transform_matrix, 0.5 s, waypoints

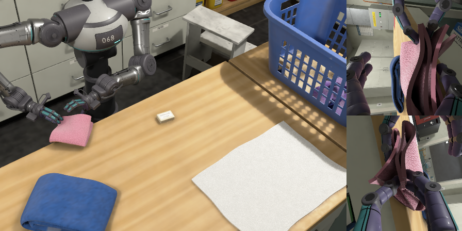R 245 -286 21, 88 45 -15, 23 -14 96, 1, tips 0 -8 98, 8 4 99, -8 5 98. L 271 -252 42, 24 -96 -15, -4 15 -99, 74, tips 0 43 96, 8 -42 97, -8 -42 97. Camera 1234 -649 1076, -53 46 -71, 61 79 5
right matrix: -0.411 0.235 0.881 0.245 0.883 -0.136 0.449 -0.286 0.225 0.962 -0.152 0.021; gripper: 0.001; thumb: 0.000 -0.008 0.098; index: 0.008 0.004 0.099; middle: -0.008 0.005 0.098
left matrix: -0.971 -0.036 0.238 0.271 -0.241 0.147 -0.959 -0.252 0.000 -0.988 -0.151 0.042; gripper: 0.074; thumb: 0.000 0.043 0.096; index: 0.008 -0.042 0.097; middle: -0.008 -0.042 0.097

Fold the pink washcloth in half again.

right matrix: -0.289 0.194 0.937 0.245 0.935 -0.154 0.320 -0.288 0.207 0.969 -0.137 0.022; gripper: 0.000; thumb: 0.000 0.014 0.085; index: 0.008 -0.014 0.089; middle: -0.008 -0.012 0.090
left matrix: -0.970 -0.037 0.238 0.271 -0.241 0.147 -0.959 -0.252 0.000 -0.988 -0.151 0.042
